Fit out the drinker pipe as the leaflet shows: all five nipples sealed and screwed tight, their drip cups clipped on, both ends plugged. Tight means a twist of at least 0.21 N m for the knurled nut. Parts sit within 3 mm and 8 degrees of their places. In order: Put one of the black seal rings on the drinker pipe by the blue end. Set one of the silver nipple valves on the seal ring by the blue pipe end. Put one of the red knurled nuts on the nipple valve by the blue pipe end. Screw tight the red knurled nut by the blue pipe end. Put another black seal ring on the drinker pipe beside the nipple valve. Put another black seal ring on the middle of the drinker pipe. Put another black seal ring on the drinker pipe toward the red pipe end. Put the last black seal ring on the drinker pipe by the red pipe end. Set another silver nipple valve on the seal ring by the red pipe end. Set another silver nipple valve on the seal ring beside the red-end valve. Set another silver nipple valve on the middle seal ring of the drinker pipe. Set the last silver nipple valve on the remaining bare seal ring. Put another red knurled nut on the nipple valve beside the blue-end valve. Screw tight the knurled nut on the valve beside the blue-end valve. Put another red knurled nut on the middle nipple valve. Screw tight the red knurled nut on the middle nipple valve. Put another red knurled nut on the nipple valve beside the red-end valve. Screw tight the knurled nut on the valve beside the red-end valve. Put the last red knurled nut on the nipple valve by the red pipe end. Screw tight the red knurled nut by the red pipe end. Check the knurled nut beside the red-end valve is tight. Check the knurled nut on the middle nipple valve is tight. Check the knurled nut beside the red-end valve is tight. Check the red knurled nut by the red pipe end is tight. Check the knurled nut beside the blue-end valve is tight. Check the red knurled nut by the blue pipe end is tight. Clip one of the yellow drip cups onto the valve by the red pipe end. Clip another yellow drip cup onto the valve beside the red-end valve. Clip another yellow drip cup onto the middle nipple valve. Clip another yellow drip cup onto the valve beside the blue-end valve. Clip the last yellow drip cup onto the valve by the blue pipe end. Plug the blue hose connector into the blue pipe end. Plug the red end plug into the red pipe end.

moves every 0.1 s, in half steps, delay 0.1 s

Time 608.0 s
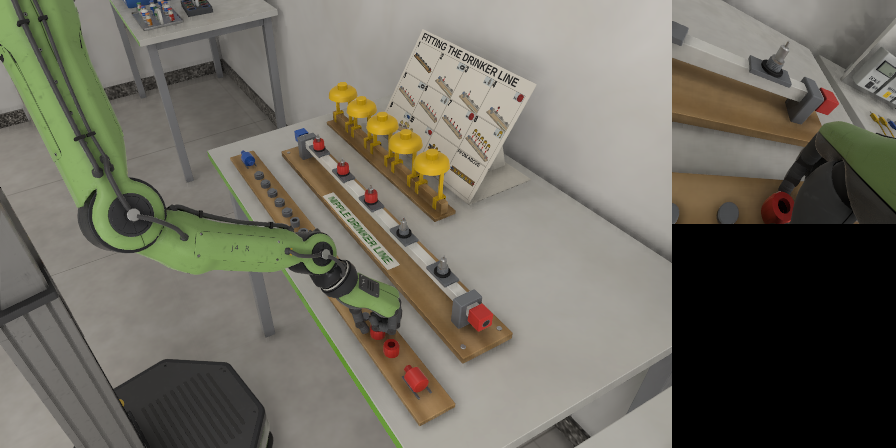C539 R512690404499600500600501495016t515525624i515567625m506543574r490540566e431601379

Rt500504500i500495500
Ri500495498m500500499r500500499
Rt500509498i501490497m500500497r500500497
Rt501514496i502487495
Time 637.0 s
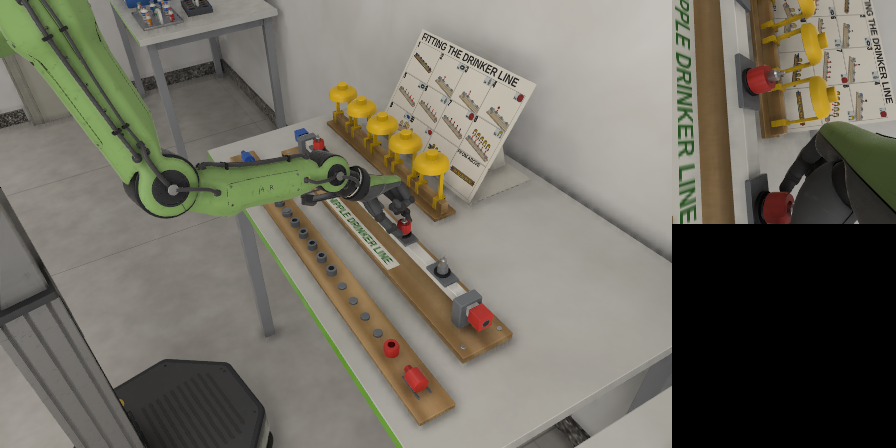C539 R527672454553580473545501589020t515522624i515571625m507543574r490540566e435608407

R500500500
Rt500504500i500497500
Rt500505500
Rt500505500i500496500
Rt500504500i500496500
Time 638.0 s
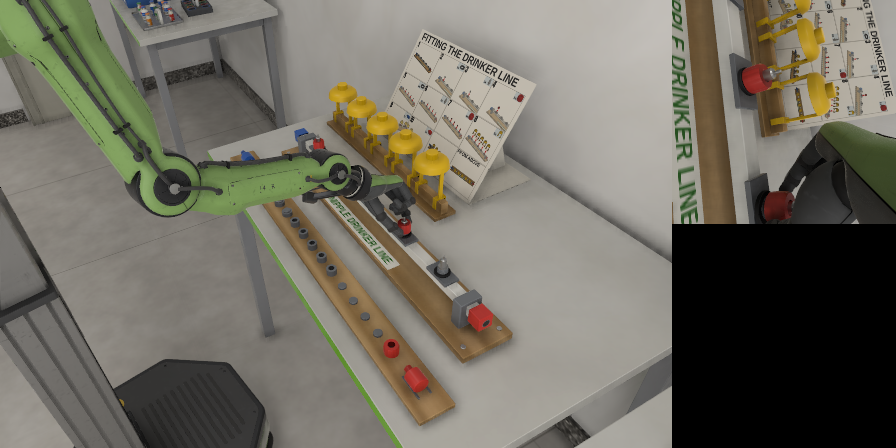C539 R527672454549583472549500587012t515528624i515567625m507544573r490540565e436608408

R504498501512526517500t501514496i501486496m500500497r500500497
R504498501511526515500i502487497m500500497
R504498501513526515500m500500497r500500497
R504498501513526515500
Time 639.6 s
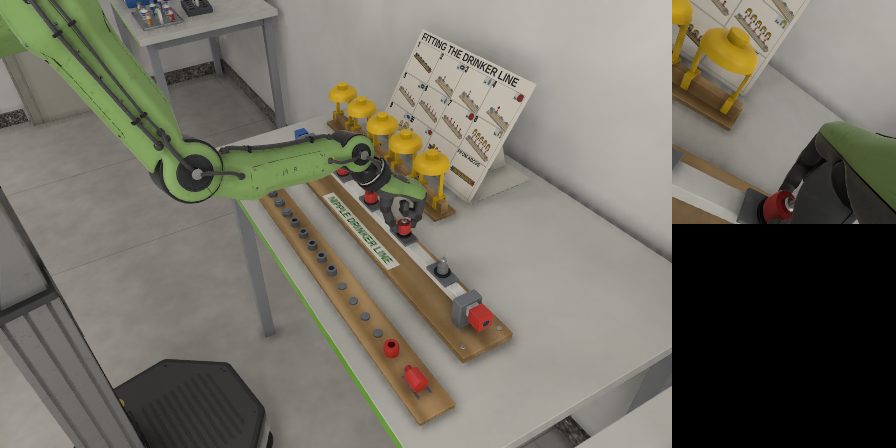C539 R527672454502600494595500530011t514529624i515565625m507545563r490543556e444605411

R501500497518526503500
R501500496520526502500
R501500496520526502500t504514497r500501500
R501500496520526502500
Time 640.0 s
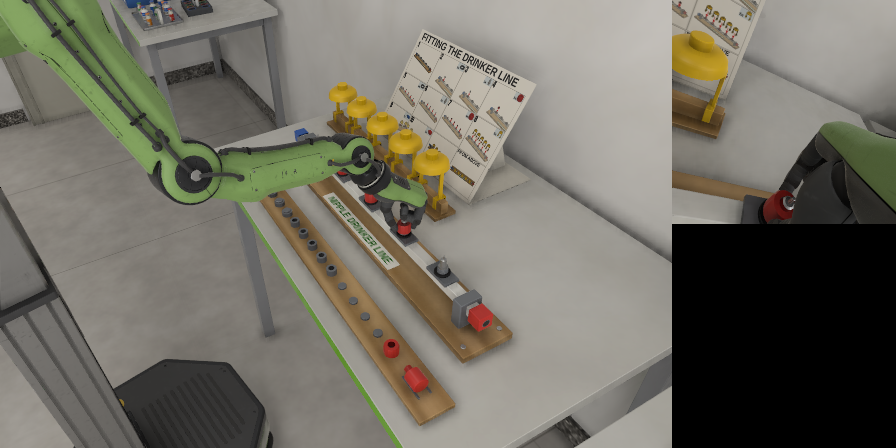C539 R527672454499600506599500512011t514529624i515565625m507545563r490543556e443605410

R501500496521526500500
R501502496523524499500
R501500497522522497500
R501500497524522497500
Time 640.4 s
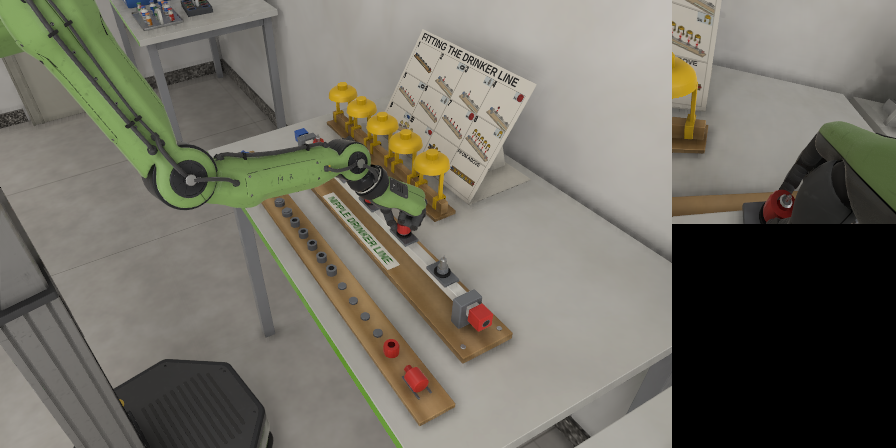C539 R527672454501598521600500494011t515529624i515565625m507545563r490544556e442605407

R499502496526520496500
R499502496526518496500
R499502496522514495500
R501500497518510497500
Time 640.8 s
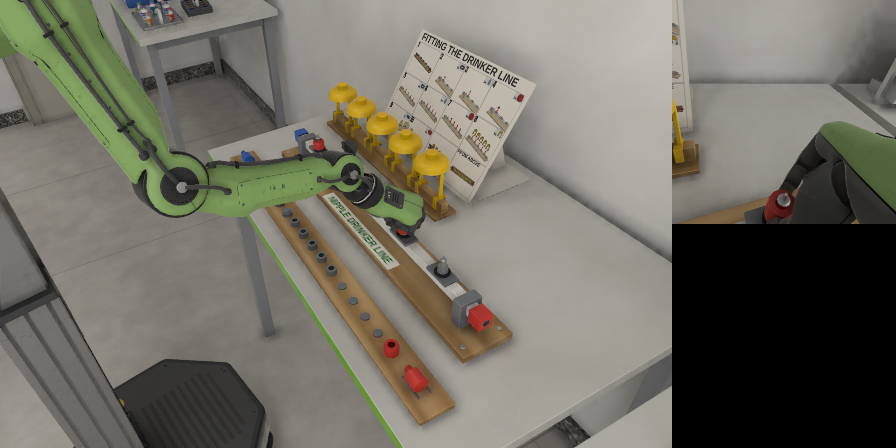C539 R527672454507593537598500480011t515529624i515565625m507545563r490544556e439606404

R501500497511506496500
hold
hold
Rt502511497i501492498
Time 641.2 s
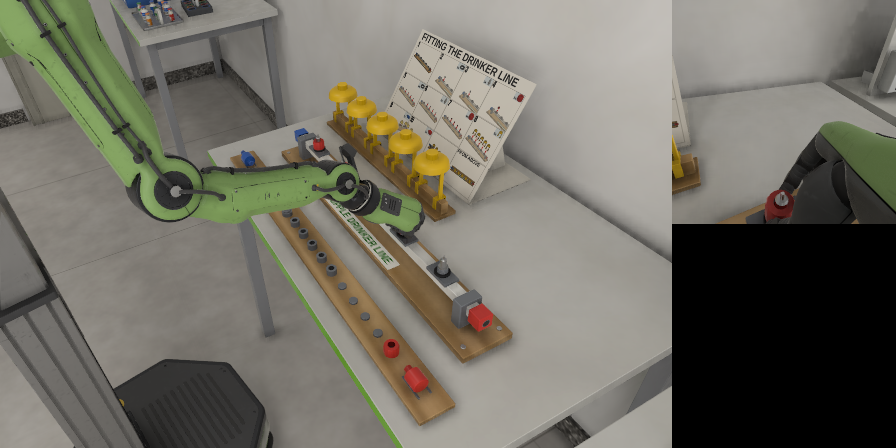C539 R527672454512589545597500475011t515529624i515565625m507545563r490544556e438606402

Rt501504499i501497499
Rt500499500i500501500
Rt500498500i500502500
Rt500497500i500503500
Rt500497500i500504500
Ri500502500
Rt501498500i500501500m500499503r500499503
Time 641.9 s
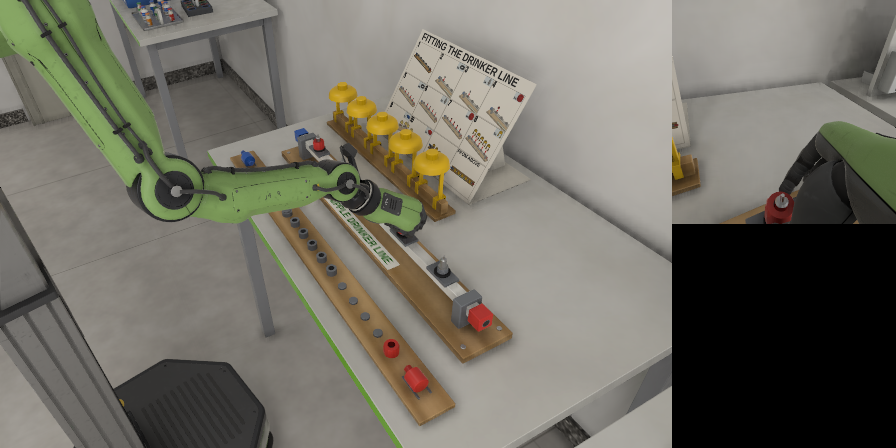C539 R527672454512589545597500475018t514524625i515569625m507545563r490544556e438606402

R498500501498500501500i500501500m500499507r500497506
R499500503489494504500m500498507r500497507
R502498506478488505500m499500506r500498506
R502498506473482506500m499500505r500500504
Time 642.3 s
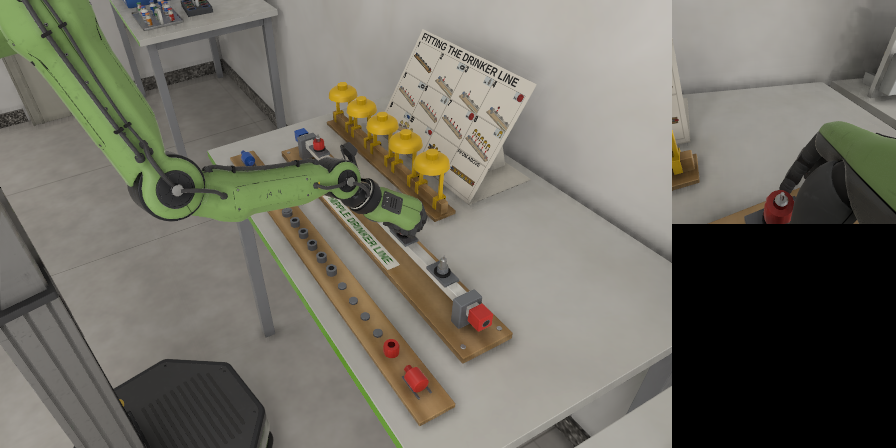C539 R527672454509591541597500478019t515523625i515570625m507543570r490540562e438606402

R502498506472480504500m500500502
R501498504472476504500m500500502
R501498504473474502500m500501501r500500501
R499500504475474501500
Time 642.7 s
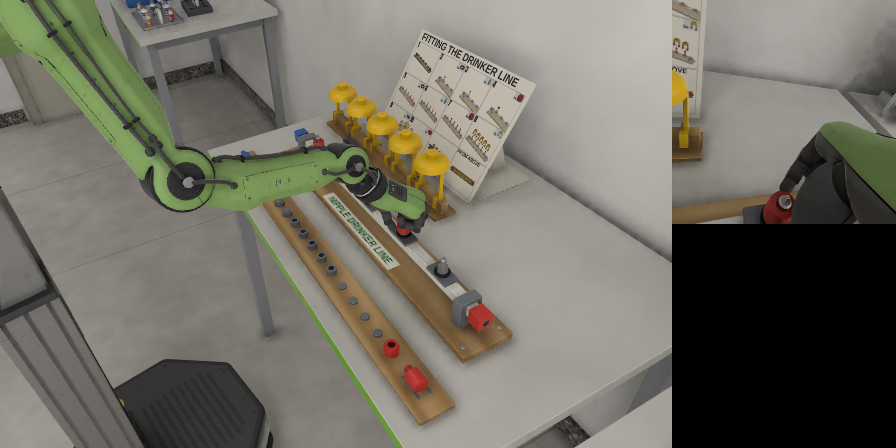C539 R527672454502597522600500492019t515523625i515571625m506543573r490541565e441605406

R500500506475474501500
R500498506477472499500m500500501
R499498504479470498500
R497500505480470496500
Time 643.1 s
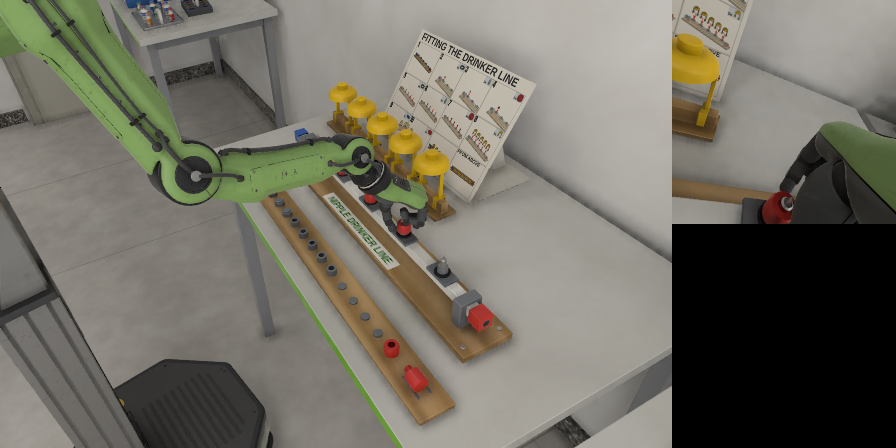C539 R527672454499600506599500512020t515523625i515571625m506543574r490540566e444605410

R499500504480470496500
R499500504480470496500
R499500504481470493500
R497500503483470493500
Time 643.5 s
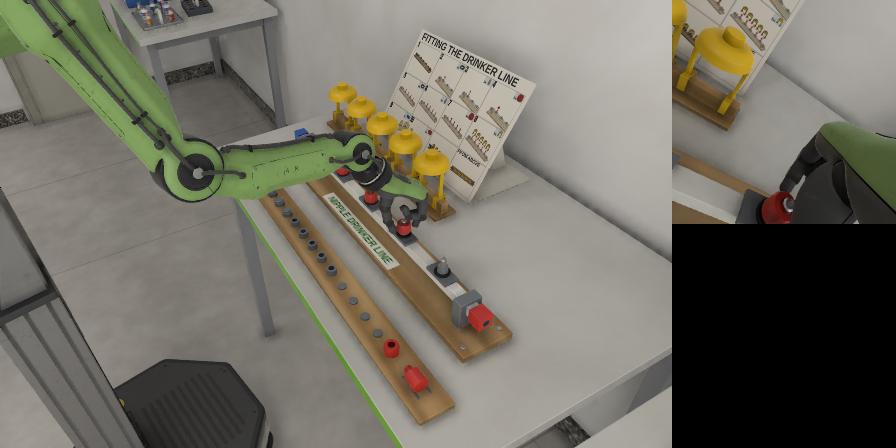C539 R527672454502600491594501533019t515523625i515571625m506543574r490540566e444604411

R496500501482468491500
R496500501482468491500
R497502503482470491500
R497502503484470490500
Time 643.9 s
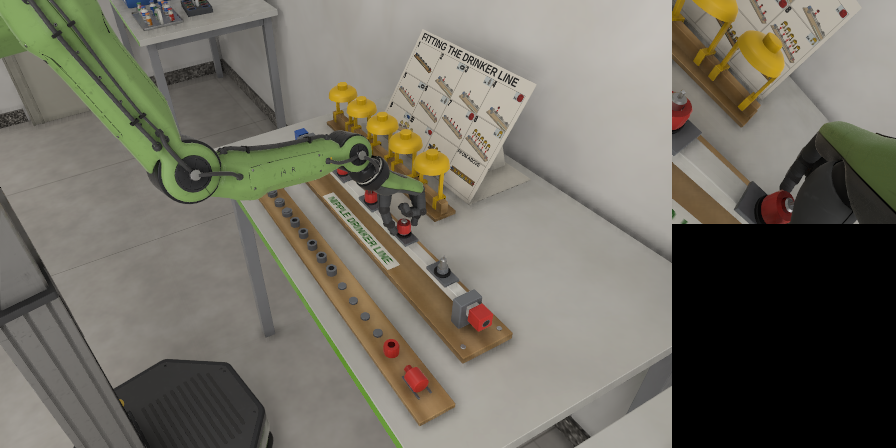C539 R527672454512597480585500553019t515523625i515571625m506543574r490540566e443605411

R497502503484470488500
R495500504485470486500
R494500502485470486500
R494502500485470484500
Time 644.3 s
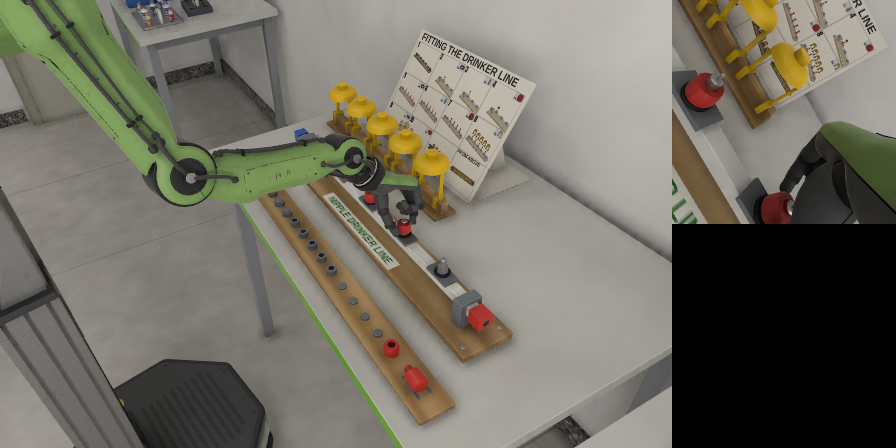C539 R527672454525593474571500570019t515523625i515571625m506543574r490540566e441606411

R496502501486470483500
R494502500486472483500
R494502500488472481500
R496502499490476482500
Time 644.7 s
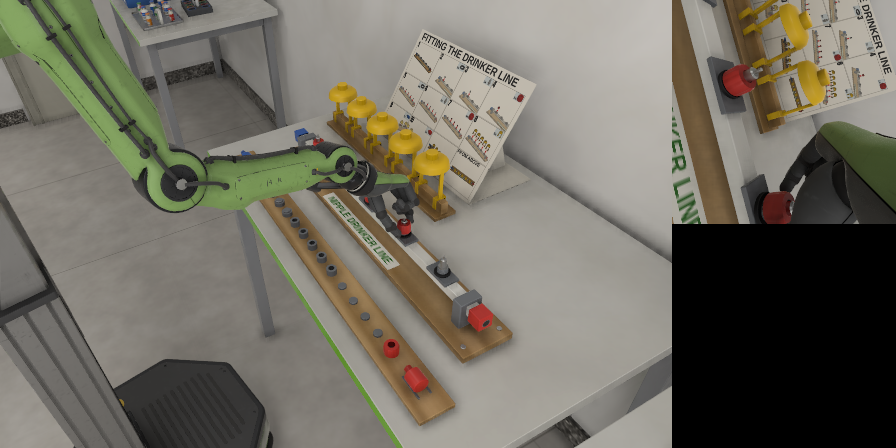C539 R527672454542586471555501583019t515523625i515571625m506543574r490540566e438607409

R496504499491480484500
R500502500495488489500
R500500500
hold
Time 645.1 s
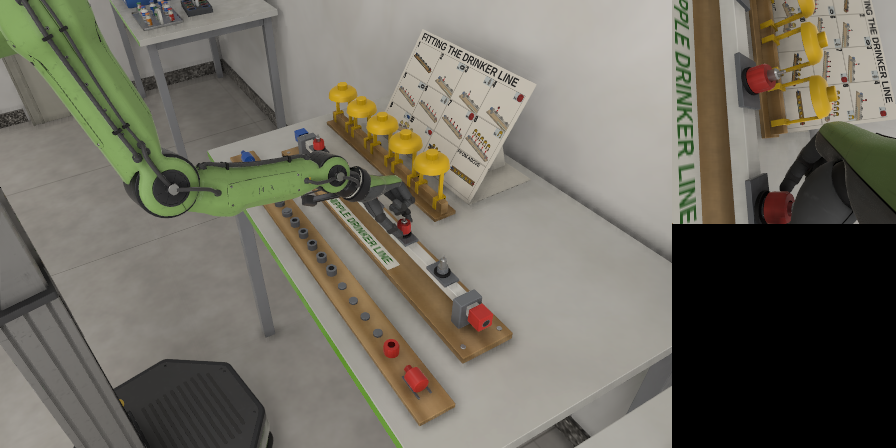C539 R527672454553580473545500589019t515523625i515571625m506543574r490540566e435608407

hold
Rt500505500i500497500
Ri500496500
Rt500505500
Rt500505500i500496500
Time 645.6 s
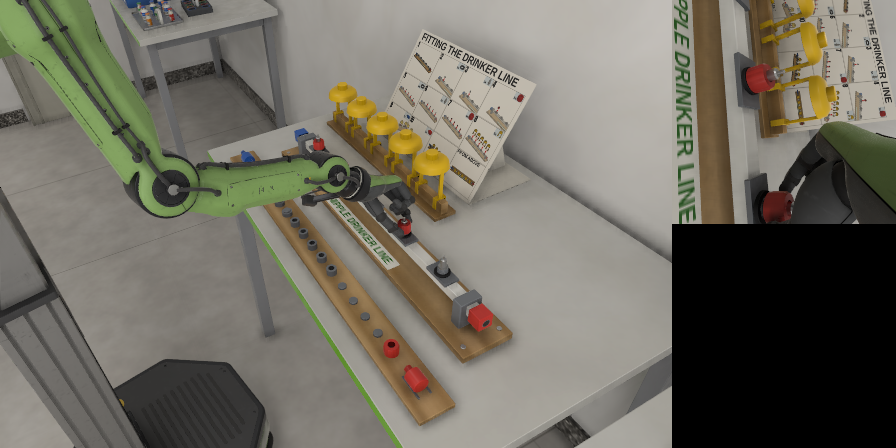C539 R527672454553580473545500589014t515527625i515568625m506543574r490540566e435608407

Rt500505500i500496500
Rt500501500i499500500
Rt500506498i500494499m500500499r500500499
Rt501512496i502488497m500500497r500500497
Rt501516495i502485495
R501500502502506506500m500500497r500500497
R501500502506514513500t501517495i502485495m500500497r500500497
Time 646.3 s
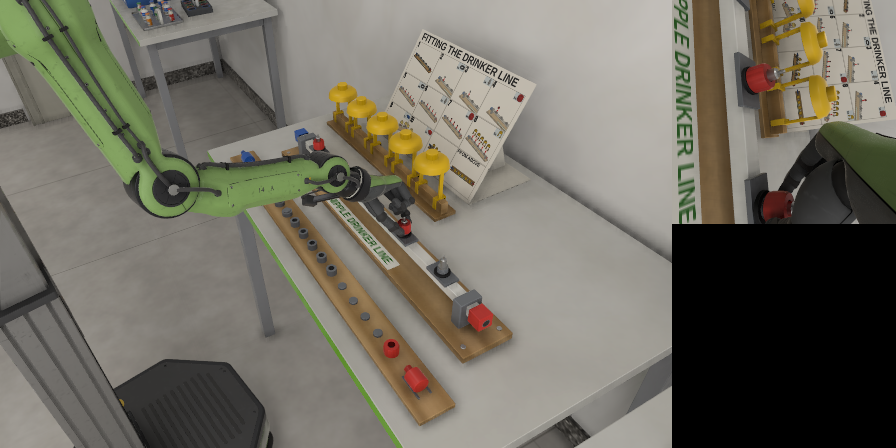C539 R527672454553580473545500589010t515529624i515566625m506543572r490540563e435608407

R503498501509520516500m500500497
R504498501512524517500m500500497r500500497
R504498501512526517500
R504498501511526515500t503517495i502486496m500500497r500501497
